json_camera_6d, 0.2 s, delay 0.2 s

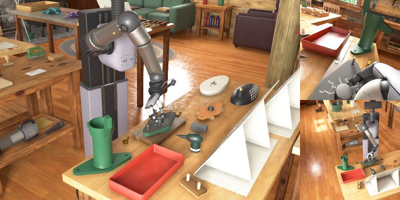R 41 82 1404, 39 92 -2, -70 28 -66, 15, tips 13 20 104, 13 57 105, 5 37 61, -8 34 54. Base. Camera 712, 2 -91 -41
{"arm": {"position": [0.041, 0.082, 1.404], "rotation": [0.602, -0.267, -0.753, -0.699, 0.280, -0.658], "gripper": 0.015, "thumb": [0.013, 0.020, 0.104], "index": [0.013, 0.057, 0.105], "middle": [0.005, 0.037, 0.061], "ring": [-0.008, 0.034, 0.054]}, "base": [0.000, 0.000, 0.000]}

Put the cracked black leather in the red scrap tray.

{"arm": {"position": [0.042, 0.061, 1.395], "rotation": [0.602, -0.267, -0.753, -0.699, 0.279, -0.658], "gripper": 0.000, "thumb": [0.013, 0.024, 0.103], "index": [0.013, 0.050, 0.104], "middle": [0.005, 0.037, 0.056], "ring": [-0.008, 0.034, 0.051]}, "base": [0.000, 0.000, 0.000]}
